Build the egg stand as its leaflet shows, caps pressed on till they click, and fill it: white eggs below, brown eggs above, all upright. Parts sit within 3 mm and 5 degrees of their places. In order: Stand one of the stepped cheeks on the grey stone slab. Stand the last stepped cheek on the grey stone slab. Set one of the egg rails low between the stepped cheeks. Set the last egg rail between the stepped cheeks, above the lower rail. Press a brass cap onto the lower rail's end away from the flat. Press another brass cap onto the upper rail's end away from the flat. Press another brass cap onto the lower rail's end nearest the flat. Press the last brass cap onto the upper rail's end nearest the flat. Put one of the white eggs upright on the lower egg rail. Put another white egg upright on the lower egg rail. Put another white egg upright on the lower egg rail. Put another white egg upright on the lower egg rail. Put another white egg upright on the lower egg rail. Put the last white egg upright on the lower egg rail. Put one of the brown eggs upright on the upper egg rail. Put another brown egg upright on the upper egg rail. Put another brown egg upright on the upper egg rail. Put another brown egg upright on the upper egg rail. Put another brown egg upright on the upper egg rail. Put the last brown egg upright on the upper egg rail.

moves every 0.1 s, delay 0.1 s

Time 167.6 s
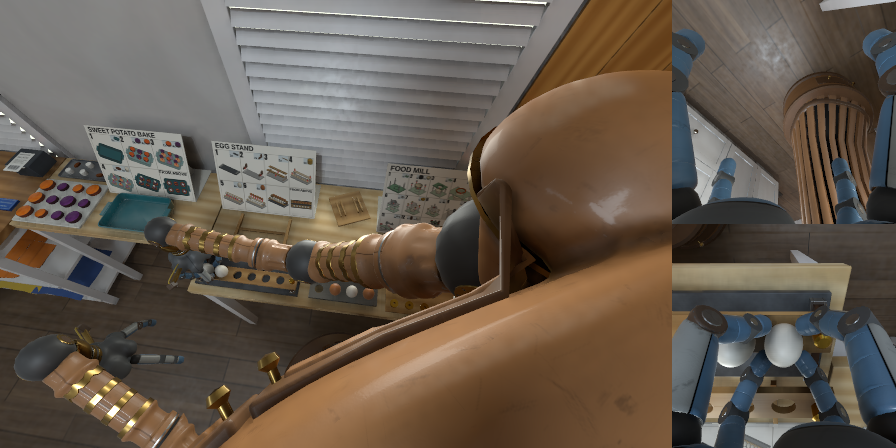C559 R386726334500600500440500580043t500468678i532499678m500531677r469499678e488651310 L361714258501600500494500600195t500610679i610500679m500390679r390500679e445674203

R504474501501500501500r499500500
R516464501501500502500t500499500i501500500m500502500r497501500
R531461501501500502500i502501501m500503501
R547469501501500502500t500498501r497501501
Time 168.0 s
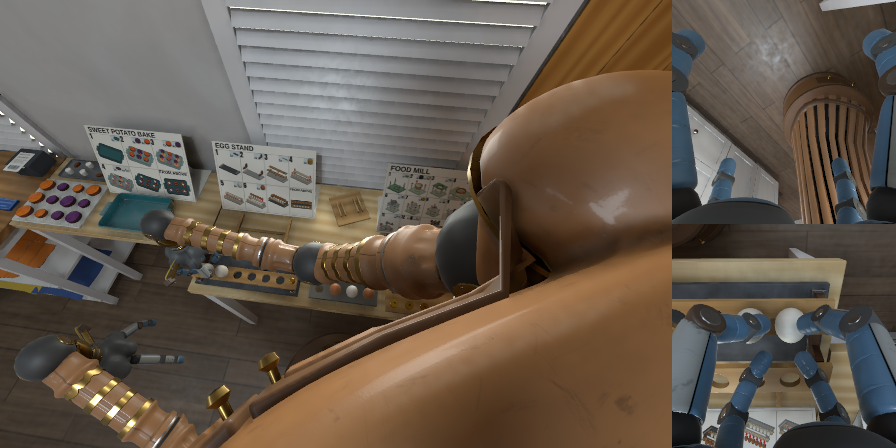C559 R391714335498600501440498580046t500466678i533499678m500532677r467499678e492653309 L361714258501600500494500600195t500610679i610500679m500390679r390500679e445674204

R558482500501500502500m500502501
R565492500501500501500
R567497501501500500500
R567500501501500500500
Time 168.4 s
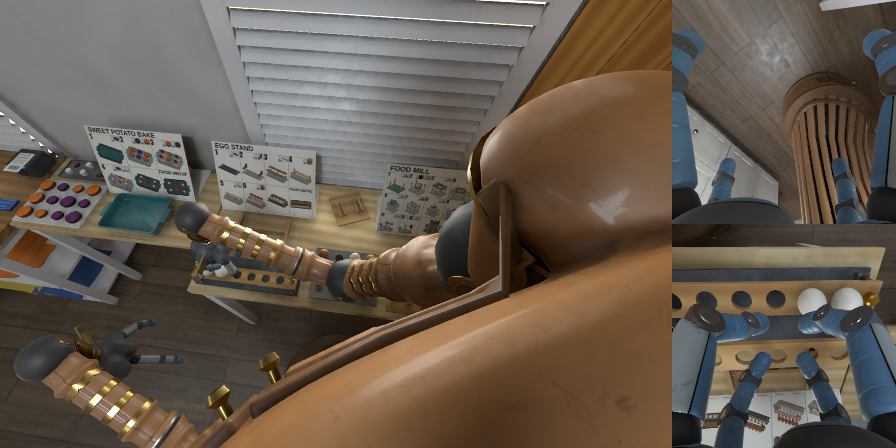C559 R415706335493600503440494580050t500465679i535500679m500534678r465500679e512665302 L361714258501600500494500600195t500610679i610500679m500390679r390500679e444674204

R567501500
R566503500501500499500
R566505500
R566506499
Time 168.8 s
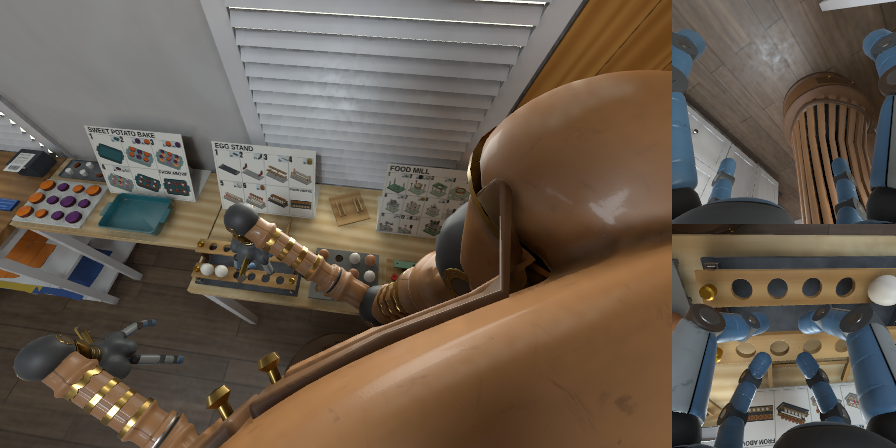C559 R444707335492600504440492579050t500465679i535500679m500534678r465500679e532673287 L361714258501600500494500600195t500610679i610500679m500390679r390500679e444674204

R567507499501501498500m500501500
R568508500
R568508500500500497500
R566511500500500496500
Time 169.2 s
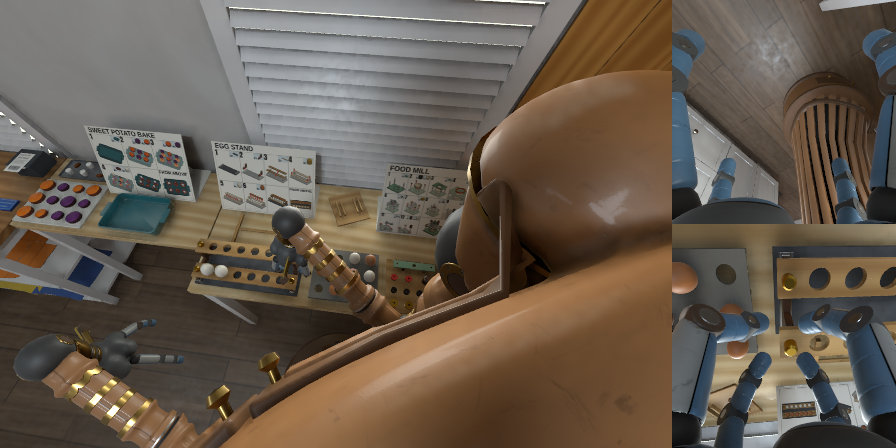C559 R472710335492600505440492580051t500465679i535500679m500535678r465500679e549674268 L361714258501600500494500600195t500610679i610500679m500390679r390500679e444674204

R563515501500500496500
R558522500499500497500
R550527499498501497500e513492472
R533526499498501496500
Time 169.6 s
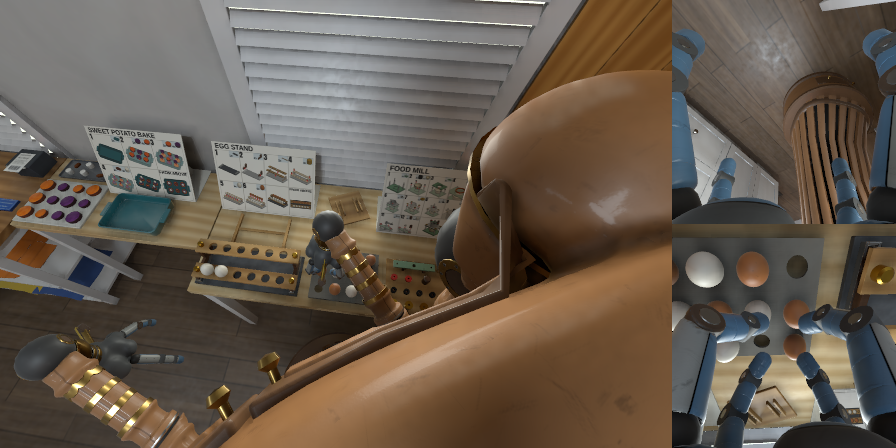C559 R498717335496600503440495580051t500465679i535500679m500535678r465500679e559671252 L360714259501600500494500600195t500610679i610500679m500390679r390500679e444674204

R517522500498500496500
R507513500498500497500
hold
hold
